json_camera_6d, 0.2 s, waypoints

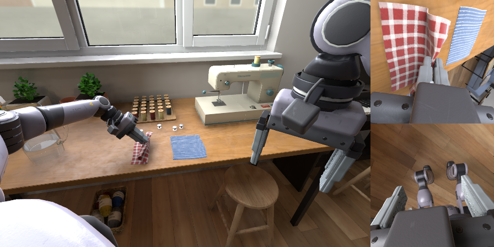R 174 73 289, 0 85 52, 82 30 -48, 94. L -170 67 700, 66 61 43, 75 -59 -30, 7. Camera 1228, 0 -85 -52
{"right": {"position": [0.174, 0.073, 0.289], "rotation": [0.569, -0.430, 0.701, 0.822, 0.298, -0.485], "gripper": 0.094}, "left": {"position": [-0.170, 0.067, 0.700], "rotation": [-0.067, -0.522, 0.851, 0.746, -0.592, -0.304], "gripper": 0.007}}

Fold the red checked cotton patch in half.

{"right": {"position": [0.174, 0.073, 0.290], "rotation": [0.569, -0.430, 0.701, 0.822, 0.298, -0.485], "gripper": 0.094}, "left": {"position": [-0.173, 0.070, 0.702], "rotation": [-0.067, -0.520, 0.852, 0.726, -0.611, -0.315], "gripper": 0.007}}
